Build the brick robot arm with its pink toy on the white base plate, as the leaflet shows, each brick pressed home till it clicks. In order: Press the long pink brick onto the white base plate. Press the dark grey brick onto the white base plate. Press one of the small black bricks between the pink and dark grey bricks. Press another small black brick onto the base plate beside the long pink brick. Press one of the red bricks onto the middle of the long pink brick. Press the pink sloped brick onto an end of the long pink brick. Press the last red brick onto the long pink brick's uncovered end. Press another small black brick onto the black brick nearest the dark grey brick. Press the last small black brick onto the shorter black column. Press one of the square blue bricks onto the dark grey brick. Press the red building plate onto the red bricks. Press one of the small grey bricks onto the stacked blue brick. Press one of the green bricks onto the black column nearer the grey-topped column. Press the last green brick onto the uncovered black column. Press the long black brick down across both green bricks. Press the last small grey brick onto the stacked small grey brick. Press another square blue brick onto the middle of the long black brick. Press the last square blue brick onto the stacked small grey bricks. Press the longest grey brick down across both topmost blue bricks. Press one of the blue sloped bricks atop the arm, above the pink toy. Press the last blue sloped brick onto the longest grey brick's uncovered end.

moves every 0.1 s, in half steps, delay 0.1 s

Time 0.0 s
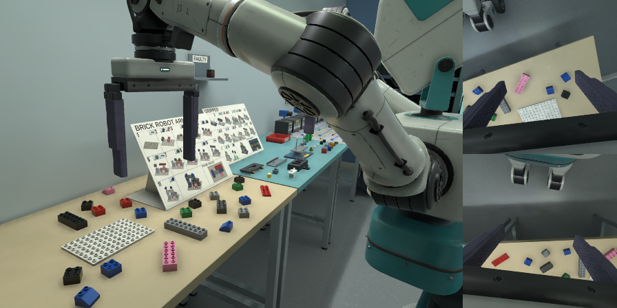C514 R563533451500600500433500426128e605500503 L472539378500600500433500426128e526497331

hold
R500494500 L500494500
R500482500e500482500 L500482500e500482500
R500466500e500464500 L500464500e500464500
R500452500e500454500 L500452500e501454502
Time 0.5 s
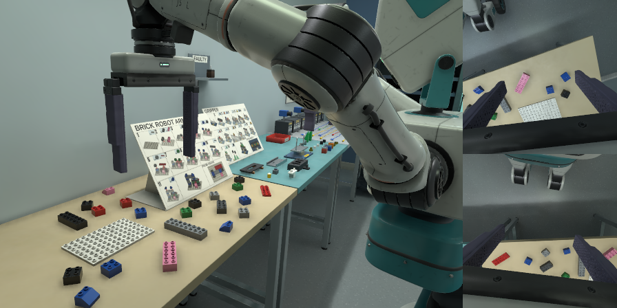C514 R563530451500600500433500426128e605499503 L472536378500600500433500426128e526495331

R500450500e501454497 L500450500e501454502
R500454500e499456498 L500454500e501456502
R500458500e500458500 L500458500e500458500
R500464500e499460503 L500464500e499460498
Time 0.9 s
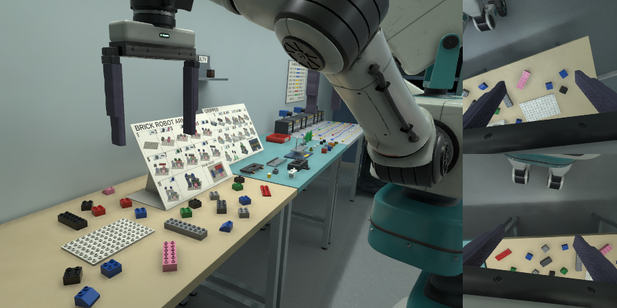C514 R563519451500600500433500426128e605486503 L472524378500600500433500426128e526483332

R500476500e500468504 L500476500e498470495
hold
hold
hold
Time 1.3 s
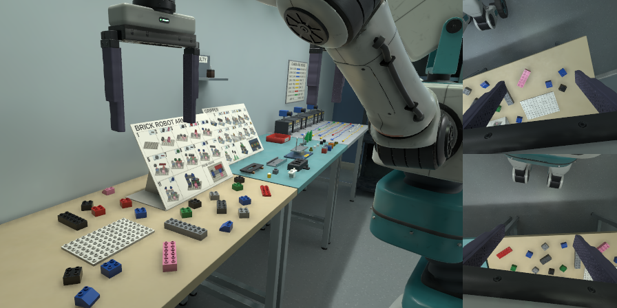C514 R563516451500600500433500426128e605482504 L472522378500600500433500426128e525479331

hold
hold
B502500499
B511500496
B525500491
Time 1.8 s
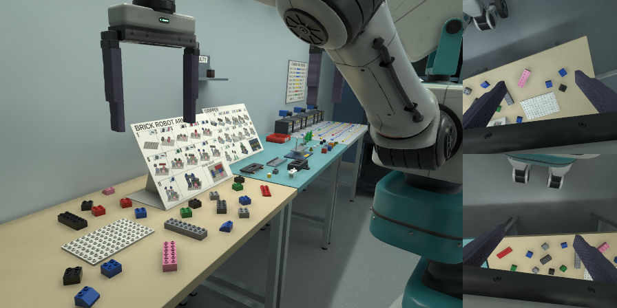C514 R563516452500600500433500426128e605482505 L472521378500600500433500426128e524479332

B539499486
B549499481
B556499478
L499500503 B560499477
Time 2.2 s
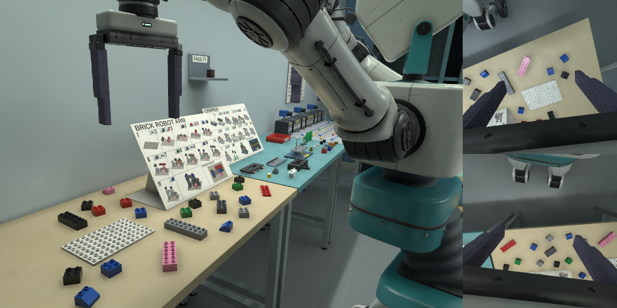C514 R554516464500600500430500429128e598482515 L460522394500600500430500429128e511479345

B559499478
B554499480
B545499483
L502498496 B534499487
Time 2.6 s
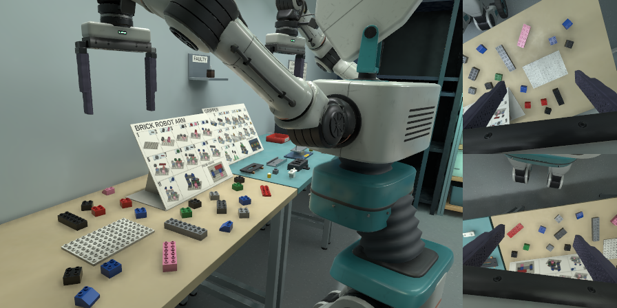C514 R539516487500600500425500434128e587482534 L441522424500600500425500433128e489479371

L502498496 B520500492
hold
hold
hold
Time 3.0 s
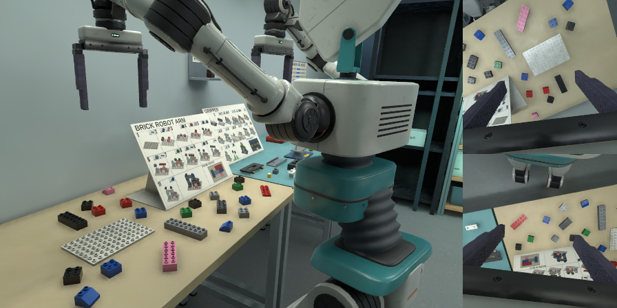C514 R534516496500600500424500436128e583482542 L434522436500600500424500435128e481479382

hold
hold
hold
hold
